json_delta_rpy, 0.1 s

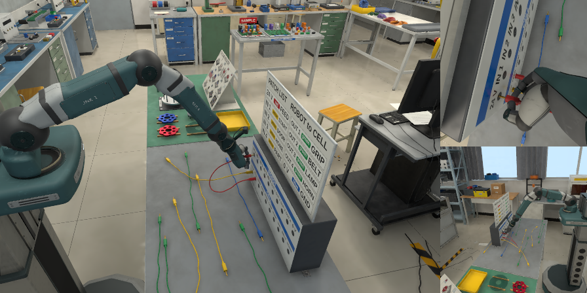R 751 155 156, 68 58 -45, -2 -59 -81, 2, tips 18 34 107, 18 57 108, 6 45 63. Base. Camera 354 -718 889, 24 78 -58, 96 -29 1

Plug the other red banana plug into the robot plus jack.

{"arm": {"position": {"x": 0.3, "y": -0.1, "z": 0.9}, "rotation": {"roll": -0.2, "pitch": 1.4, "yaw": 0.0}, "grip": 0.00, "thumb": {"thumb_x": 0.1, "thumb_y": 1.0, "thumb_z": -1.0}, "index": {"index_x": 0.0, "index_y": -1.0, "index_z": -1.0}}}
